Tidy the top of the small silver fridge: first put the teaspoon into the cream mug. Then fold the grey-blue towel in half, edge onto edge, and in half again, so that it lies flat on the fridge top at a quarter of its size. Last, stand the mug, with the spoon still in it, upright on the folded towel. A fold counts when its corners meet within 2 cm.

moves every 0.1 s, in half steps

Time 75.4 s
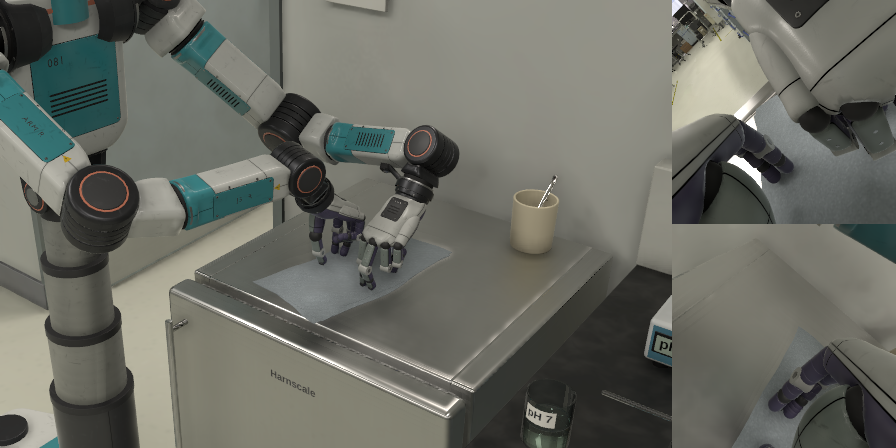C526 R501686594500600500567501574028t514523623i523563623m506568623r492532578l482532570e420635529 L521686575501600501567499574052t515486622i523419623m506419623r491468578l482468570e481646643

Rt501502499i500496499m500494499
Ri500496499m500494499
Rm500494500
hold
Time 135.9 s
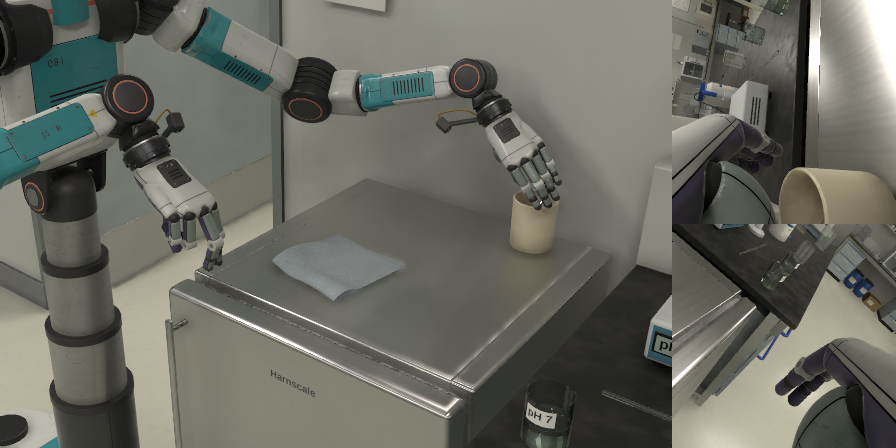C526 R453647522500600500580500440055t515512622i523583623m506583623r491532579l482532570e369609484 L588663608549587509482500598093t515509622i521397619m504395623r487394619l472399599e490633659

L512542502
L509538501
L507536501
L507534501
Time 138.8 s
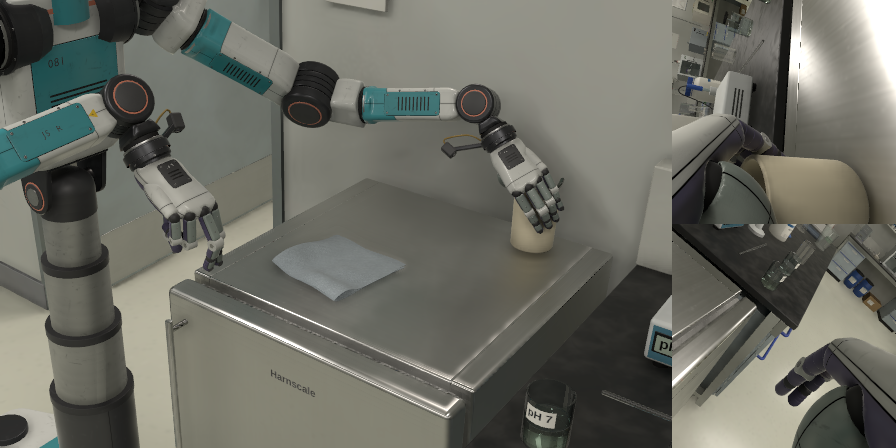C526 R453648522500600500580500440055t515512622i523583623m506583623r491532579l482532570e369609484 L591673608549587509482500598071t517496623i521411622m504410623r487413620l472410604e490634655

L484446498499502498500t499476497
L467444492499506498500i499516500m500506500r500502500l500499500
L443458487500512500500
L422474482500516500500t499474496i499517500m500507499
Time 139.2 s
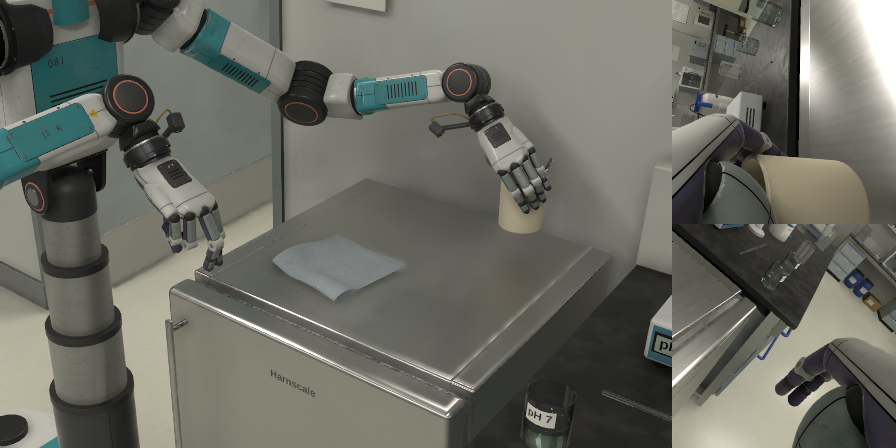C526 R453648522500600500580500440055t515512622i523583623m506583623r491532579l482532570e369609484 L581663606550587506489500599071t516496623i522411622m504410623r487413620l472408603e488636661

L410486481500520500500t499474497l500501500
L408488481500520500500t499475497e464530538
L408488481498520501500t498476497i499516501l500499500
L409490479498520501500l500496499
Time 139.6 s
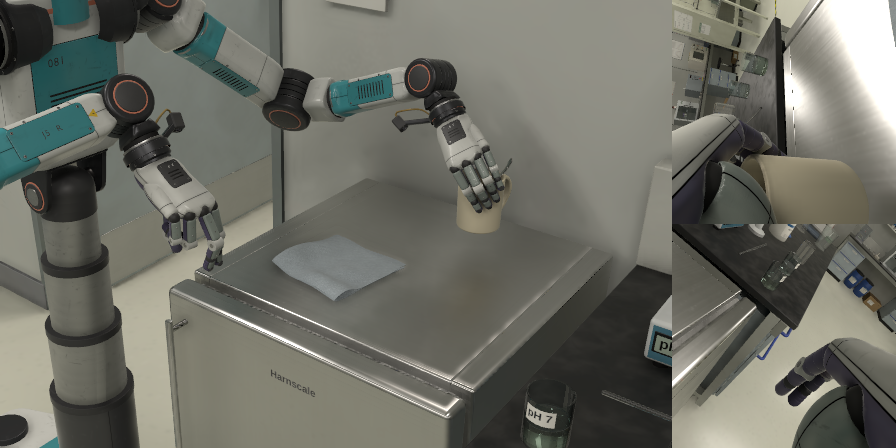C526 R453647522500600500580500440055t515512622i523583623m506583623r491532579l482532570e369609484 L562661602550586498504500600071t516496622i522411622m504410623r487413620l472408603e480642670

L409490479500518500500
L408494481501518502500t499474497i499518500l501500500
L408496481501518502500t499471496i499519500m501508500r501503500l500501500
L409498479500518500500t499469496
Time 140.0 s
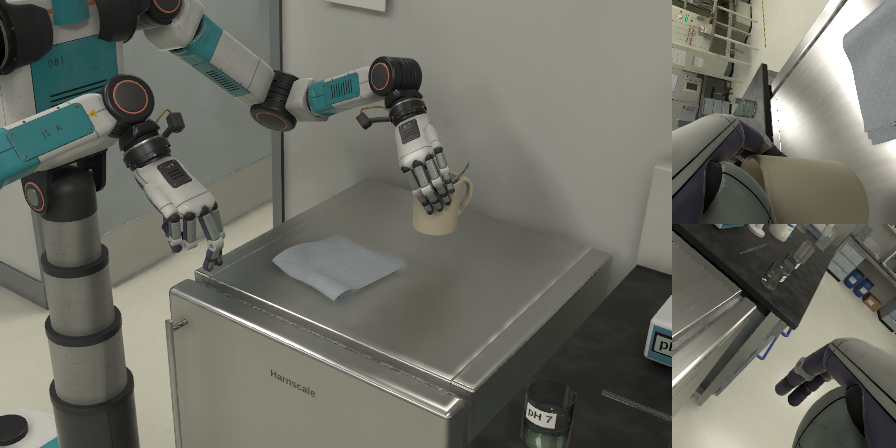C526 R453647522500600500580500440055t515512622i523583623m506583623r491532579l482532570e369609484 L542660597549587492517500599071t515497622i522411622m504410623r488413620l472407603e473645677

L409502479500518500500t499470496
L410504481498516501500l500496498
L410504481498516501500e469518513
L410506481501516502500t500471496l500495498
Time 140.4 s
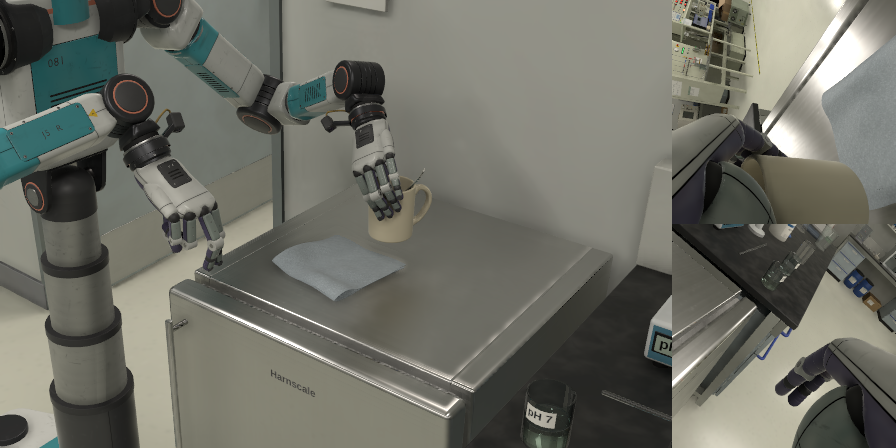C526 R453647522500600500580500440055t515512622i523583623m506583623r491532579l482532570e369609484 L522661592548586485529500596071t515497622i522411622m505410623r488413620l472403601e467649682

L409508479501516502500l500496498
L412508480500516500500
L425516485500514500500
L443528488500510500500
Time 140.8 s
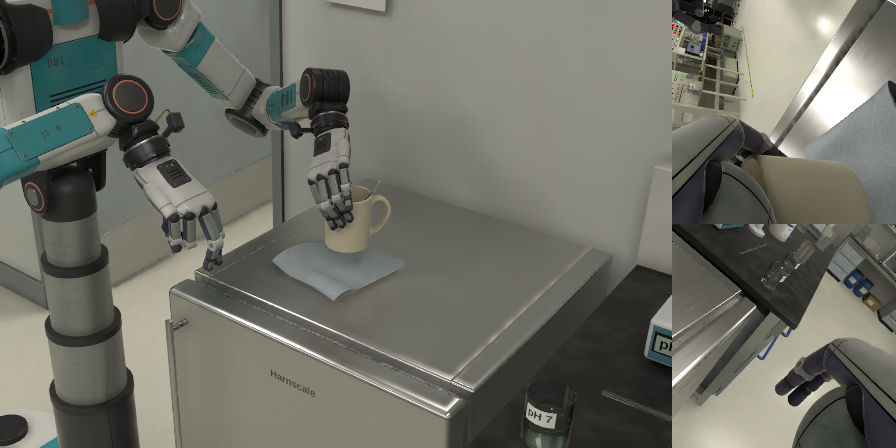C526 R453647522500600500580500440055t515512622i523583623m506583623r491532579l482532570e369609484 L505665588546587481539500592071t515497622i522411622m505410623r488413620l472400599e461651685

L469536493
L488538498500502500500e476514499
L497532499
L500520500
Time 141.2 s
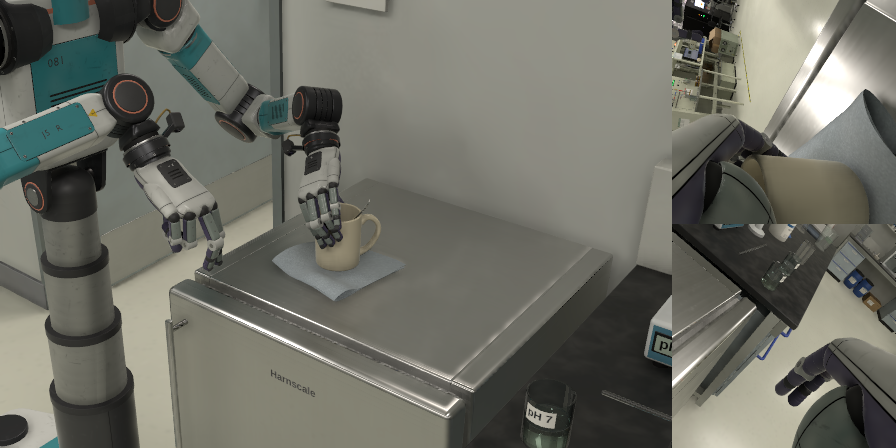C526 R453647522500600500580500440055t515512622i523583623m506583623r491532579l482532570e369609484 L502672588546587480541500591071t515497622i522411622m505410623r488413620l472400599e456654685

L500508500
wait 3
L498498501t500485500i499509501m500504500r500502500
Lt500501500i500501500m500501500r500501500
Li500499500m500499500r500499500
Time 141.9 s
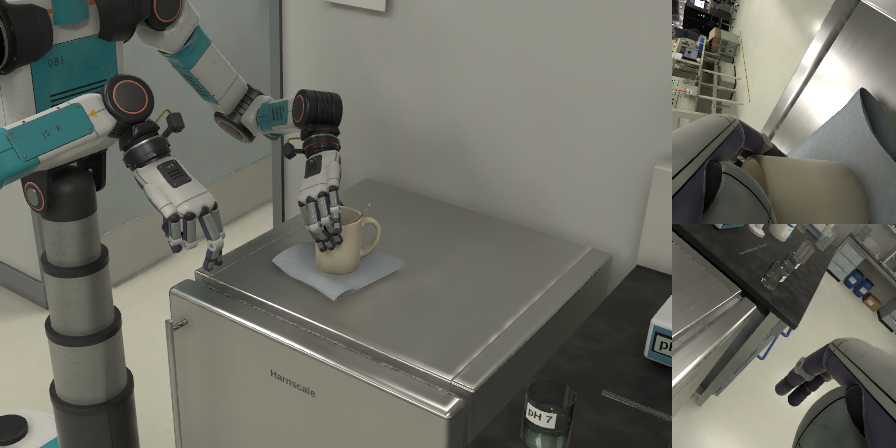C526 R453647522500600500580500440055t515512622i523583623m506583623r491532579l482532570e369609484 L502674588546587480541500591073t515498623i522411623m505410623r488413620l472400599e455654685

Ll500499499
Lt499499500i500499500m500498500r500498500
Lt499500500i500499500r500498500
Lt500504500i500496499m500495500r500494500
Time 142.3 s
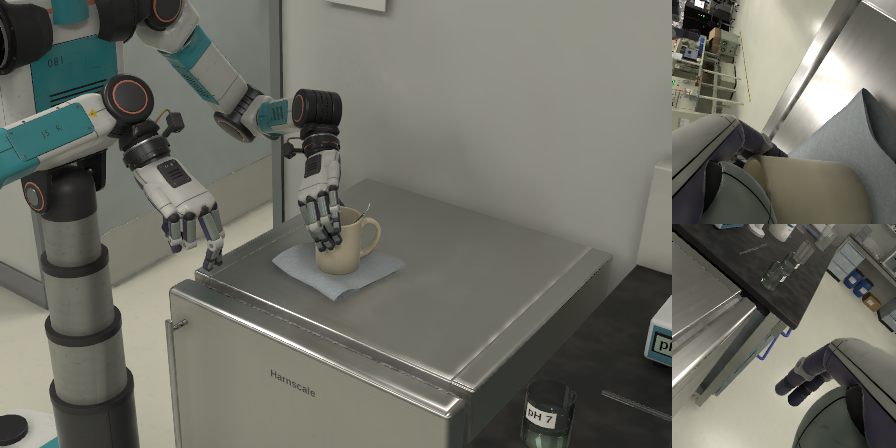C526 R453647522500600500580500440055t515512622i523583623m506583623r491532579l482532570e369609484 L502673588546587480541500591077t515500622i522408622m505408623r488410620l472399599e455654685

Lt500507500i499491498m500492500r500492500
Lt500508499i499489497m500490500r500492500
Lt500507500m500491500r500490500
Lt500503500m500495500r500492500
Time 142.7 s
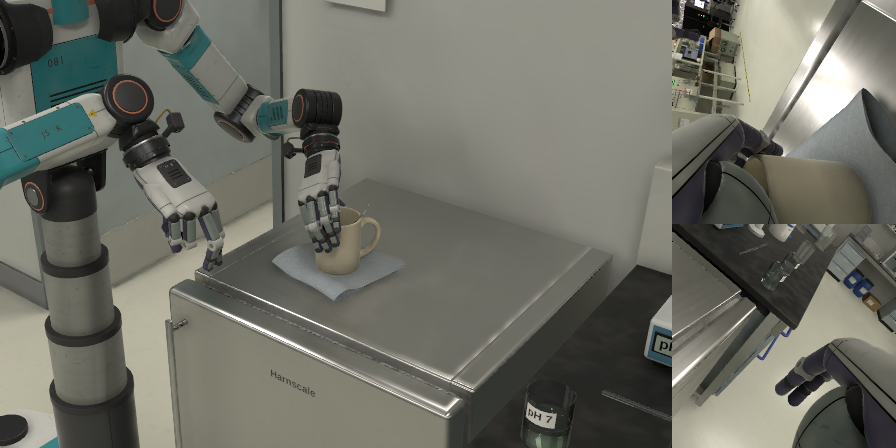C526 R453647522500600500580500440055t515512622i523583623m506583623r491532579l482532570e369609484 L502673588546587480541500591093t515509622i521397619m505397623r488398620l472399599e455654685

Li500499500
hold
hold
L497482503
L493462505
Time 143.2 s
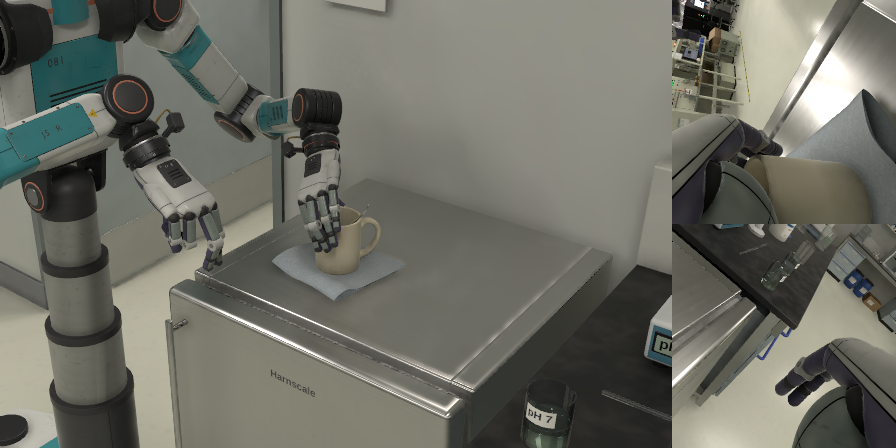C526 R453648522500600500580500440055t515512622i523583623m506583623r491532579l482532570e369609484 L502672588546587480541500591093t515509622i521397619m505396623r488395620l472399599e455654685

L489448505
L485440506
L483426507e525484498
L480416508e533482495
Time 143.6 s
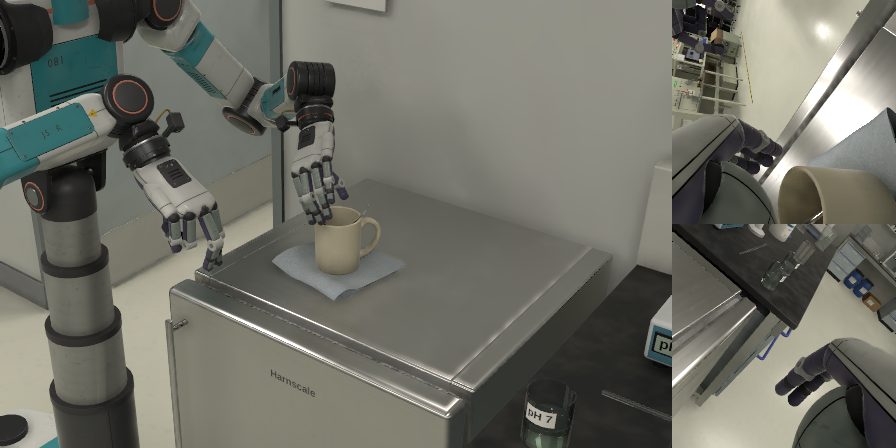C526 R453647522500600500580500440055t515512622i523583623m506583623r491532579l482532570e369609484 L499659589546587480541500591093t515509622i521397619m505396623r488395620l472399599e460651686

L480410510e541476494
L480412510e544472491
L481426508
L485448506
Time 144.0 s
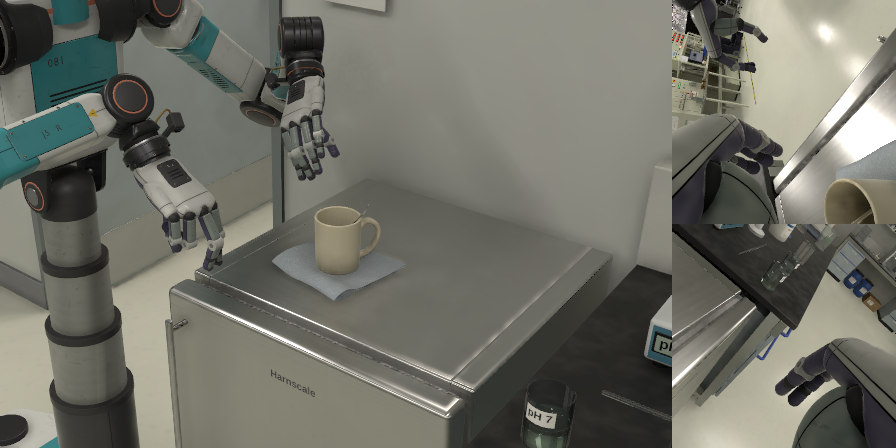C526 R453647522501600500580500440055t515512622i523583623m506583623r491532579l482532570e369609484 L494641591546587480541500591093t515509622i521397619m505396623r488395620l472399599e469645684

L493472503
hold
hold
hold
